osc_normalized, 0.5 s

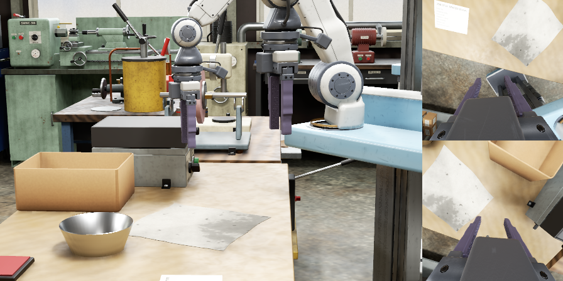R 564 -374 150, 0 0 -100, -42 -91 0, 53. L 619 -26 234, 0 1 -100, -42 -91 -1, 53. Camera 1524 875 451, -62 -76 -19, -77 64 -1

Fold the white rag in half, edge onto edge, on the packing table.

[0.426, 0.161, -0.215, -0.002, 0.009, -0.527, -0.20, 0.006, -0.342, -0.412, -0.005, 0.009, -0.517, -0.20]
